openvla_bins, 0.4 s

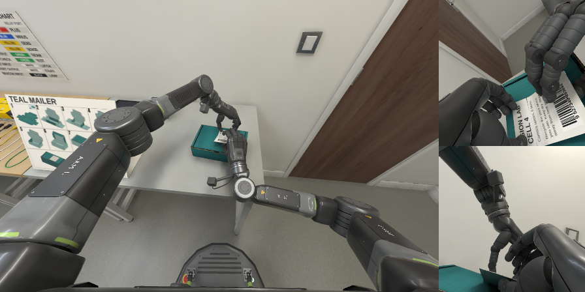R 23 -31 596, -28 -39 88, 15 -92 -36, 25, tips 14 23 124, 21 64 125, 4 64 125, -13 64 122, -27 67 109. L 37 -76 671, 0 66 75, -100 -1 1, 40, tips 15 -19 124, 21 -75 125, 4 -75 125, -12 -75 122, -27 -77 110. Base. Camera 1383, 0 -67 -75

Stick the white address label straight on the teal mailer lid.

125 138 115 128 128 128 57 129 130 128 128 128 128 128 128 128 128 128 128 128 128 128 128 128 128 128 128 128 108 128 128 128 128 128 127 128 128 128 128 128 128 128 128 128 128 128 128
